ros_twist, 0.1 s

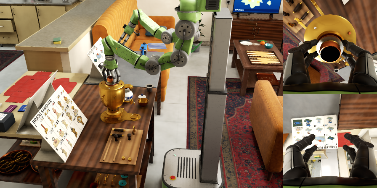R 607 -420 355, 52 -2 -86, 5 100 1, 76, tips 18 -46 147, 18 46 147, -18 46 147, -18 -46 147. L 571 109 277, 1 0 -100, 79 -61 1, 62, tips 19 39 146, 18 -39 146, -18 -39 146, -18 40 147. Base. Camera 107 1730 1111, 14 -86 -49, -99 -15 -2

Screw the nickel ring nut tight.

right_twist: {linear: {x: 0.002, y: 0.003, z: 0.000}, angular: {x: 0.00, y: 0.00, z: 0.00}}
right_gripper: {position: 0.076}
right_thumb: {thumb_x: 0.000, thumb_y: 0.000, thumb_z: 0.000}
right_index: {index_x: 0.000, index_y: 0.000, index_z: 0.000}
right_middle: {middle_x: 0.000, middle_y: 0.000, middle_z: 0.000}
right_ring: {ring_x: 0.000, ring_y: 0.000, ring_z: 0.000}
left_twist: {linear: {x: 0.002, y: 0.006, z: 0.003}, angular: {x: 0.06, y: -0.05, z: 2.03}}
left_gripper: {position: 0.067}
left_thumb: {thumb_x: 0.000, thumb_y: 0.021, thumb_z: -0.001}
left_index: {index_x: 0.000, index_y: -0.017, index_z: -0.001}
left_middle: {middle_x: 0.000, middle_y: -0.022, middle_z: -0.001}
left_ring: {ring_x: 0.000, ring_y: 0.000, ring_z: 0.000}
cmd_vel: {linear: {x: 0.000, y: 0.000}, angular: {z: 0.00}}
